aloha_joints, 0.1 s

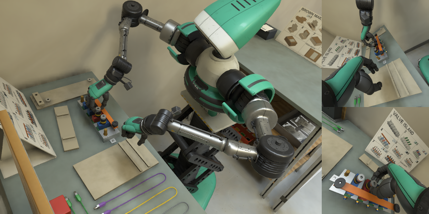R joints 113 57 -113 123 56 -64 75, 492 -160 955, 0 -1 -100, 100 2 0, 17, tips 14 31 125, 24 62 125, 6 63 126, -10 43 56, -22 42 51. L joints 117 57 -109 114 114 -49 -25, 445 92 1012, 1 -1 -100, -28 96 -1, 34, tips 15 -23 124, 23 -71 125, 6 -71 125, -10 -40 66, -21 -39 60. Torso joints 260. Base. Camera 800 638 1801, -46 -57 -68, -85 50 16
[2.034, 0.990, -1.896, 1.990, 1.991, -0.852, -0.436, 0.35, 0.015, -0.023, 0.124, 0.023, -0.071, 0.125, 0.006, -0.071, 0.125, -0.010, -0.040, 0.066, -0.021, -0.039, 0.060, 1.964, 0.992, -1.972, 2.143, 0.973, -1.115, 1.311, 0.18, 0.014, 0.031, 0.125, 0.024, 0.062, 0.125, 0.006, 0.063, 0.126, -0.010, 0.043, 0.056, -0.022, 0.042, 0.051, 0.260, 0.000, 0.000, 0.000]

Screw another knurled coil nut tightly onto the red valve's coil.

[2.035, 0.990, -1.895, 1.990, 1.991, -0.852, -0.436, 0.35, 0.015, -0.022, 0.124, 0.023, -0.071, 0.125, 0.006, -0.071, 0.125, -0.010, -0.040, 0.066, -0.022, -0.039, 0.059, 1.962, 0.995, -1.972, 2.141, 0.974, -1.110, 1.309, 0.20, 0.014, 0.029, 0.125, 0.024, 0.065, 0.125, 0.006, 0.064, 0.125, -0.010, 0.043, 0.056, -0.021, 0.041, 0.051, 0.260, 0.000, 0.000, 0.000]
